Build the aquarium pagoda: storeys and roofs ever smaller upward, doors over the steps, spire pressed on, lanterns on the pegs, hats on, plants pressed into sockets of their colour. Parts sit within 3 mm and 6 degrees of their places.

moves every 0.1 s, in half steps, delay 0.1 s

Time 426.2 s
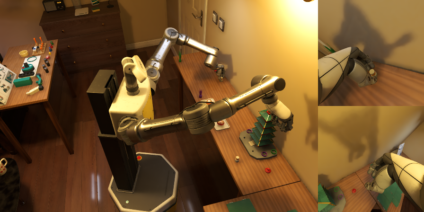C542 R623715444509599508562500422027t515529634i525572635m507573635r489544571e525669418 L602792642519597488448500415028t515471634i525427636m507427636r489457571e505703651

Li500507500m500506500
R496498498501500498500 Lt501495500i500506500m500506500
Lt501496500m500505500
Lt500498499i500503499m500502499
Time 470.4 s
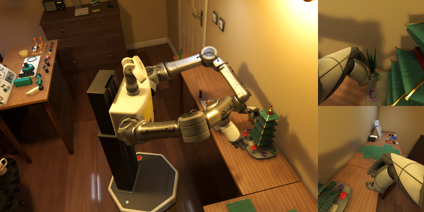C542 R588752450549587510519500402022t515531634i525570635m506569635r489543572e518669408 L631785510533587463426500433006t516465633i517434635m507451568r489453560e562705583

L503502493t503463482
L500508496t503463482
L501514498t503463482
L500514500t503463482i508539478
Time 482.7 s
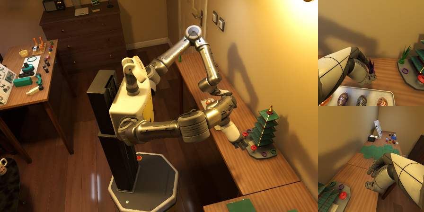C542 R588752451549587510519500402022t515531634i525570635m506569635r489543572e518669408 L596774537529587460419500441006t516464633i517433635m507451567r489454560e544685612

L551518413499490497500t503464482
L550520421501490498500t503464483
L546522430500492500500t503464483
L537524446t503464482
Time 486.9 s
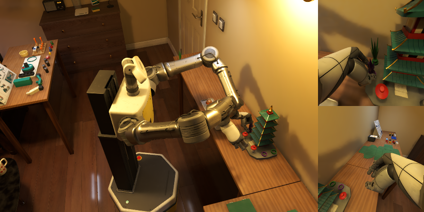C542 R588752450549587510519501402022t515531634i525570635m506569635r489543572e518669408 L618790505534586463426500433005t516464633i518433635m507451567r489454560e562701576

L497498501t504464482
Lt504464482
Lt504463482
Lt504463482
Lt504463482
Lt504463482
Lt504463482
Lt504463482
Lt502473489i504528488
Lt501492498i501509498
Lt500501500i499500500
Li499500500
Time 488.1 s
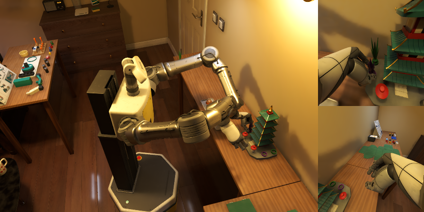C542 R588752450549587510519500402022t515531634i525570635m506569635r489543572e518669408 L618789505534587463426500433006t516464633i519433635m507451567r489454560e562701576

Li500500499
Lt500500499i500500499
Lt500503500i500497500
Lt499508500i500494500m500501504r500501503
Lt499507501i499493500m500501506r500502506
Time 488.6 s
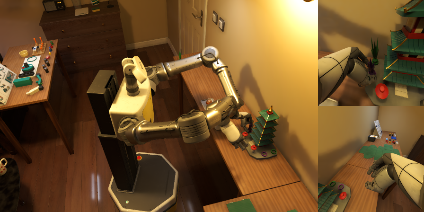C542 R588752450549587510519500402022t515531634i525570635m506569635r489543572e518669408 L618790505534587463426500433010t516466633i518430635m507451567r489454560e562701576

Lt499504501i499497500m500500506r500503507
L497494503i499500500m500500507r500501506
L488484512m500500506r500500504
L480472522m500501504r500500503
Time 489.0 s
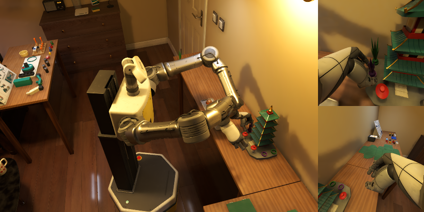C542 R588752450549587510519500402022t515531634i525570635m506569635r489543572e518669408 L618789505534587463426500433019t515474634i517424635m507452575r489457568e562700576

L474462532
L471456540501500503500m499500502
L469454543503500503500
L470456546503500503500m500500501
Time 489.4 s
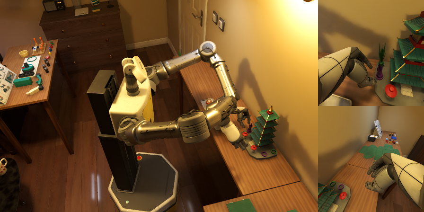C542 R588752450549587510519501402022t515531634i525570635m506569635r489543572e518669408 L613782512533587463426500433019t515473634i517425635m507453579r489457571e559694584

L473458549505500504500
L475460555507500505500
L476458557506500507500
L474458556506500507500
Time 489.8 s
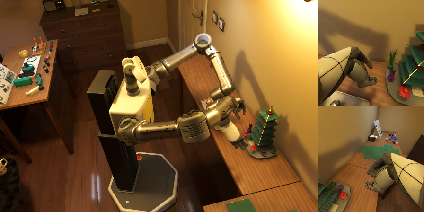C542 R588752450549587510519501402022t515531634i525570635m506569635r489543572e518669408 L607773522531589466426501433019t515473634i517425635m507453580r489457571e554687595

L476460557506500507500
L476460557508500508500e464472546
L476460557508500506500
L476460557508500506500
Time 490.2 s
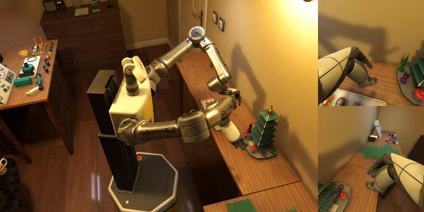C542 R588752451549587510519500402022t515531634i525570635m506569635r489543572e518669408 L602765535527591470426500433019t515473634i517425635m507453580r489457571e545681607

L474460556506500507500
L477458555506500507500
L476460557506500507500
L476460557507500505500
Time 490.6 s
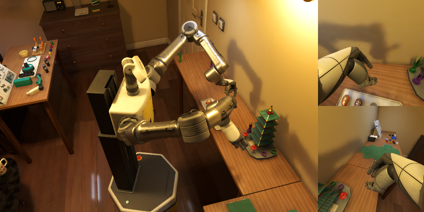C542 R588752451549587510519500402022t515531634i525570635m506569635r489543572e518669408 L597756548523594474425500433019t515473634i517425635m507453580r489457571e536677618

L475460555508500506500
L476460553508500506500
L480466548506500507500
L485474537
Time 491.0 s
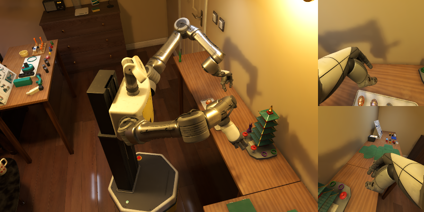C542 R588752451549587510519500402022t515531634i525570635m506569635r489543572e518669408 L592748560519596479425500433019t515473634i517425635m507453580r489457571e525676628

L490486520503500503500
hold
hold
hold
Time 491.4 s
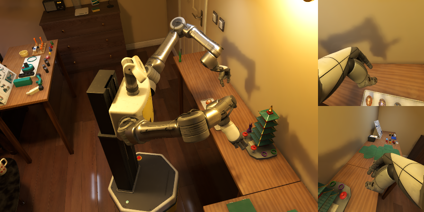C542 R588752451549587510519500402022t515531634i525570635m506569635r489543572e518669408 L590745566517597481425500434019t515473634i517425635m507453580r489457571e520677632

hold
hold
L497496497
hold
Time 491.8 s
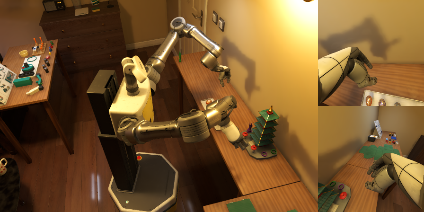C542 R588752451549587510519500402022t515531634i525570635m506569635r489543572e518669408 L590745566517597481425500433019t515473634i517425635m507453580r489457571e520677632

hold
hold
B500501501
B499505509
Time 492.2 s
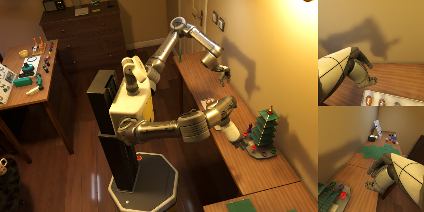C542 R588752451549587510519500402022t515531634i525570635m506569635r489543572e518669408 L590745565517597481425500433019t515473634i517425635m507453580r489457571e520677632

B497514522
B496523537
B494531550
B492537560
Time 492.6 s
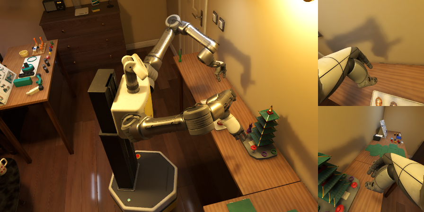C542 R593752470548587514527501404022t515531634i525570635m506569635r489543572e525669419 L585744584518597483431500428019t515473634i517425635m507453580r489457571e513677643

B491541568
B490543572
B490544571
L497496497501500498500 B490542568
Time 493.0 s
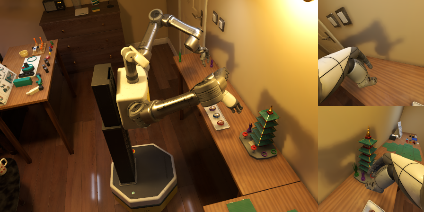C542 R596752522544587523546500411022t515531634i525570635m506569635r489543572e540669455 L565745632521597486447500415019t515473634i517425635m507453580r489457571e484677673

B491538562
B493532553
B495524541
B497515526
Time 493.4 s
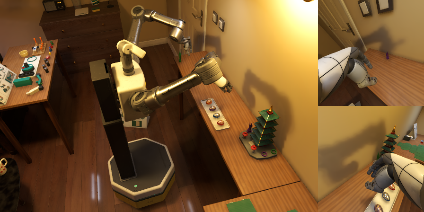C542 R590752565539587530561500421022t515531634i525570635m506569635r489543572e547669492 L540745668524596490463500407019t515473634i517425635m507453580r489457571e452676695

B499507512
B502506510
B505512520
B507521534
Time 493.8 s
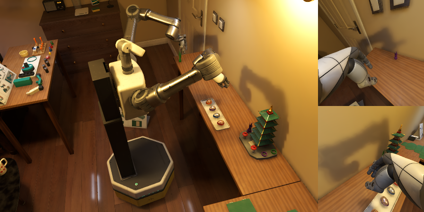C542 R589752575538587533565501424022t515531634i525570635m506569635r489543572e548669503 L534744676524597492467501405019t515473634i517425635m507453580r489457571e442676700

B509529548
L494502510 B511536559
B512541567
B512543570
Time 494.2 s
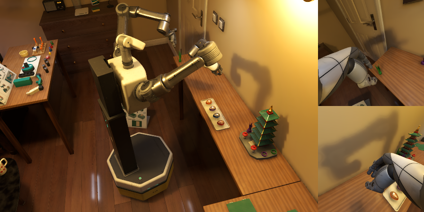C542 R582752615532587538576501435022t515531634i525570635m506569635r489543572e553669533 L513745706525597496483500402019t515473634i517425635m507453580r489457571e421677714

B512544572
B512542569
B511539564
B510533554
